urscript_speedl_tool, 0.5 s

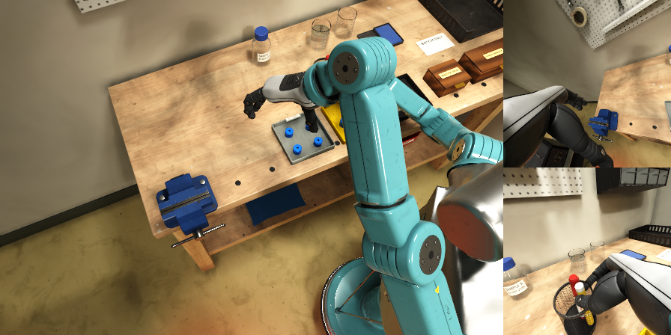R 246 925 851, -67 67 33, 44 0 90, 4, tips 16 32 124, 16 58 125, 7 45 63. L 42 556 386, 0 100 0, 93 0 -37, 96, tips 15 12 123, 21 -106 124, 4 -106 125. Camera 1919, -3 89 45, 100 3 0

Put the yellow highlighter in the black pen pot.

speedl(in_tool([-0.005, 0.000, 0.004, 0.00, 0.00, 0.00]), a=5) # right
rq_move(240) # right
set_thumb([-0.001, -0.018, 0.004]) # right
set_index([-0.003, 0.018, 0.005]) # right
set_middle([0.000, 0.000, 0.000]) # right
speedl(in_tool([0.000, 0.000, 0.000, 0.00, 0.00, 0.00]), a=5) # left
rq_move(0) # left
set_thumb([0.000, 0.000, 0.000]) # left
set_index([0.000, 0.000, 0.000]) # left
set_middle([0.000, 0.000, 0.000]) # left
